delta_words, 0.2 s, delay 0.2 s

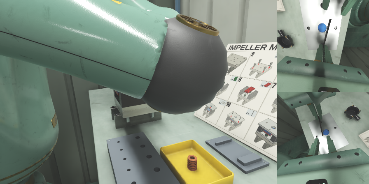R -41 57 559, -3 74 67, 100 0 5, 26. L -48 73 666, 0 100 0, -100 0 -7, 4. Base. Camera 287, -2 27 96, 100 7 0

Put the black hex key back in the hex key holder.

R right 1 up 2 near 4 tipaway 1 ccw 3 tipright 2 L right 1 up 3 near 1 close 4 B500500500
